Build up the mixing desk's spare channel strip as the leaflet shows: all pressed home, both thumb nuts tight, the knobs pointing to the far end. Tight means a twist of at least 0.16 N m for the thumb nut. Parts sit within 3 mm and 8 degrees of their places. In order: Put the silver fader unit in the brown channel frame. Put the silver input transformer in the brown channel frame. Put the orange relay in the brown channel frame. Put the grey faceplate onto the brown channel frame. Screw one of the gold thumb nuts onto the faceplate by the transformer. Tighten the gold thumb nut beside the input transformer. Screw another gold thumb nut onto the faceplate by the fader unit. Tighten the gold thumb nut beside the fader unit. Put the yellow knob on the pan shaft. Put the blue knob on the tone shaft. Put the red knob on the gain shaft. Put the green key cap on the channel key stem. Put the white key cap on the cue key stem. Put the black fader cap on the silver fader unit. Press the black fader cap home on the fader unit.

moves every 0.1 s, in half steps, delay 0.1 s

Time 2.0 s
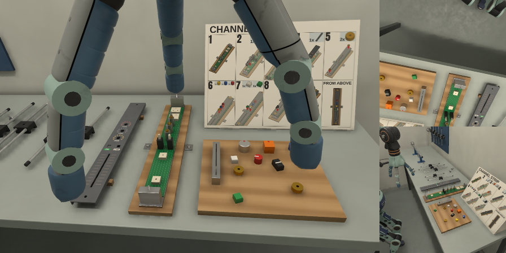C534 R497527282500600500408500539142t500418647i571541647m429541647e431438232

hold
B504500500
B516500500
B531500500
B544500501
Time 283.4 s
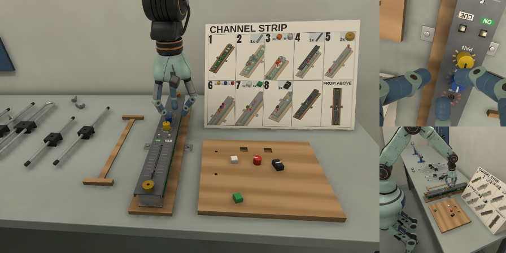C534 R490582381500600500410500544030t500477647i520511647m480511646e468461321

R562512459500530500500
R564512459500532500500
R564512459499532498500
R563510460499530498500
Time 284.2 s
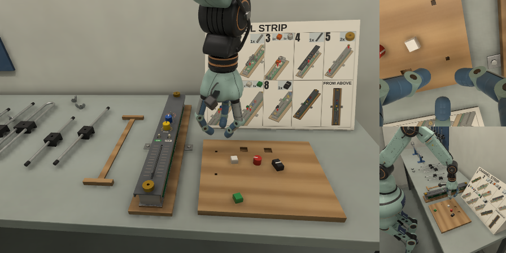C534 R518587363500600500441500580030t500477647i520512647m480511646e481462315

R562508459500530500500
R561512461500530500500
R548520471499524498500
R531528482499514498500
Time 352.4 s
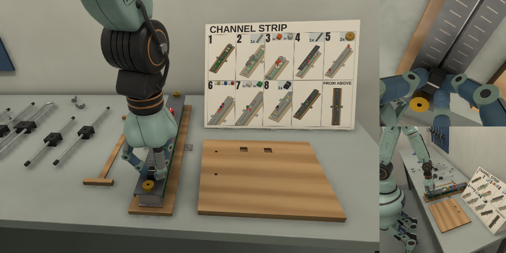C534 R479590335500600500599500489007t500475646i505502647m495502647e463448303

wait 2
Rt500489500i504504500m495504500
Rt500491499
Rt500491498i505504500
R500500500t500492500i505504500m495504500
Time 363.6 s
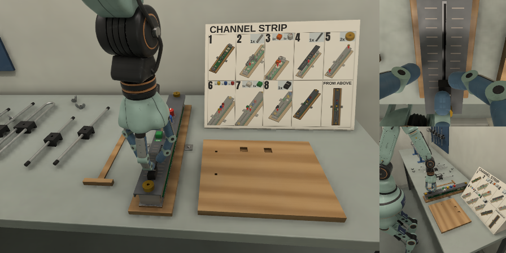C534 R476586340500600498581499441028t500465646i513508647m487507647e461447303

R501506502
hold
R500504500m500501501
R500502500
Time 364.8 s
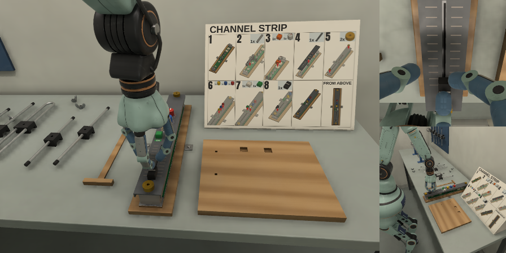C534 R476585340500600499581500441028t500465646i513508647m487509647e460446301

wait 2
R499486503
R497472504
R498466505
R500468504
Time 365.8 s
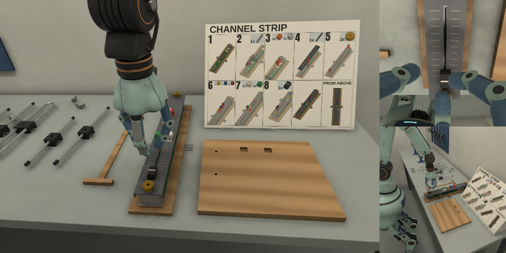C534 R475578341500600500581500441028t500465646i513508647m487508647e458444295

R494498510500494500500t500498500i519510500m481511500
R486496519500484500500t500486500i529516500m471517500
R476494532500476500500t500475500i537521499m464521499
R472492541500470500500t500465500i536521499m464521499
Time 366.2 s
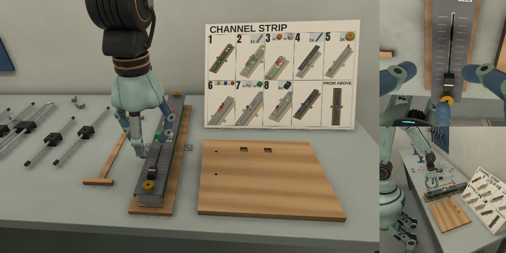C534 R473577345500600499587499450076t500451647i538522648m462522647e457444296

R472492543501468502500t500469500i529517500m471516500
R470492544501466502500t500478500i520512499m480511500
R470494544500466500500t500491500i511506499m489506499
R471496546500466500500t500496499m495503499
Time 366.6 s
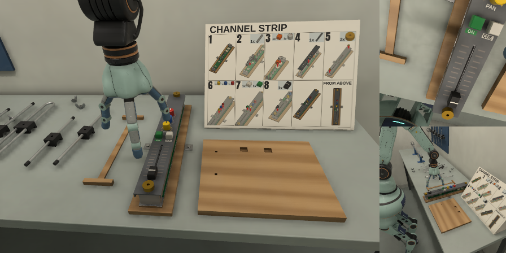C534 R466575355500600499596499473142t500418647i569540647m431540647e455446300

R473500542501468502500
R476504539501468502500t500499500
R476504539501468502500
R476504539500466500500t500501500
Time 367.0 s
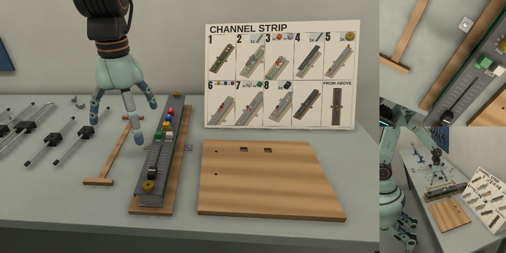C534 R461575363500600499600500495142t500417647i571541647m429541647e454447305

R476504539502466499500
R476502539503466501500
R475500541501468502500
R475502541500468500500
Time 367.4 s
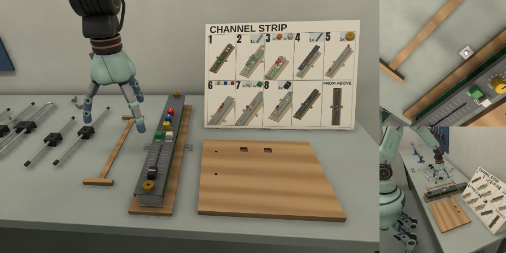C534 R455576372500600500597500523142t500418646i571541647m429541647e452451312

R475504541500468500500
R474504540500466500500
R476504539500466500500
R478504538501468502500
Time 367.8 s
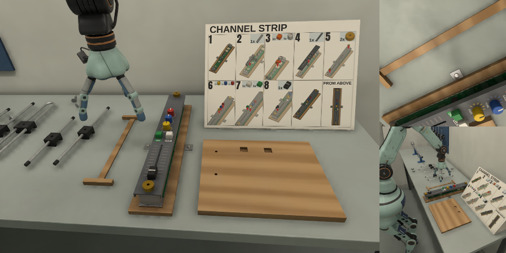C534 R450577381501600499588500547142t500418646i571541647m429541647e450455318

R476504539501466502500
R477504541502466499500
R478504538500468500500
R476504539500468500500
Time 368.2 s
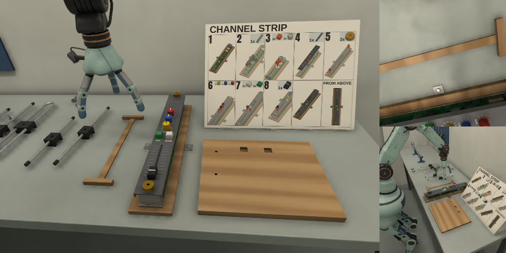C534 R445577388501600500576500565142t500418646i571541647m429541647e449458322

R478502535501472502500
R484502529501476502500
R489502522502482499500
R492504514500488500500
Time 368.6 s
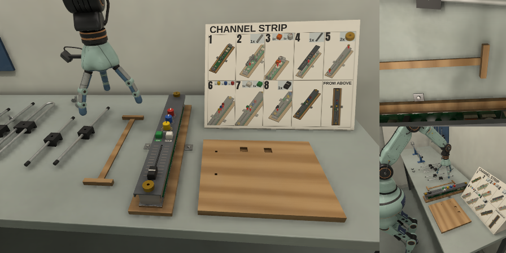C534 R441578396500600500561500580142t500418646i571541647m429541647e446462327

R495502507
hold
hold
hold
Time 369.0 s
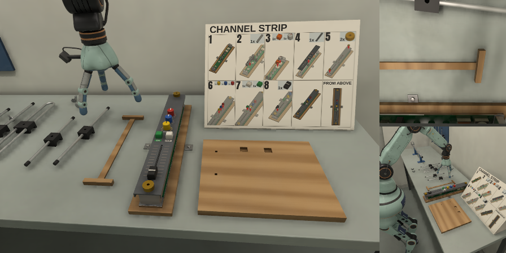C534 R440578397500600500559500581142t500418646i571541647m429541647e446463328

hold
hold
hold
hold
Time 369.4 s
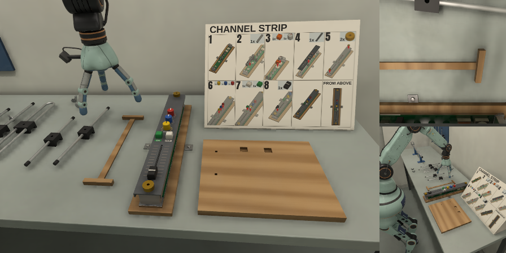C534 R440578397500600500559500581142t500418646i571541647m429541647e446463328

hold
hold
hold
hold
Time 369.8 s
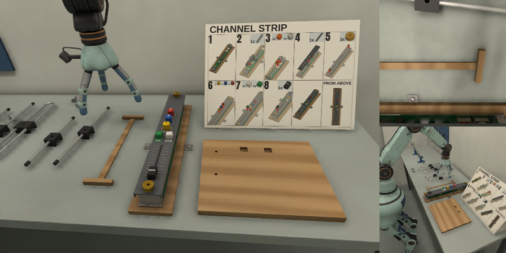C534 R440578397500600500559500581142t500418646i571541647m429541647e446463328

done
